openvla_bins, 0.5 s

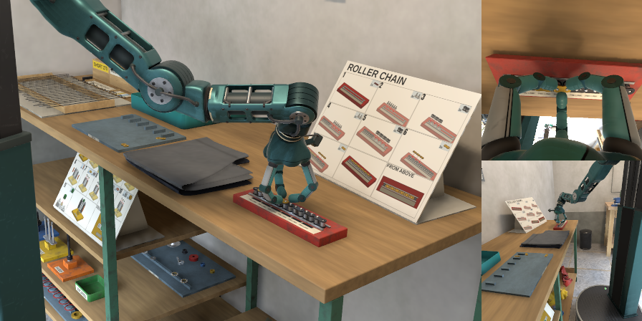R 92 87 1327, -3 94 33, 21 33 -92, 17, tips 0 -16 136, 14 8 136, -15 9 136. Base. Camera 551, 3 -94 -33

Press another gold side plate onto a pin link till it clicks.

128 128 128 128 128 128 49 128 124 129 131 130 128 125 130 128 128 128 128
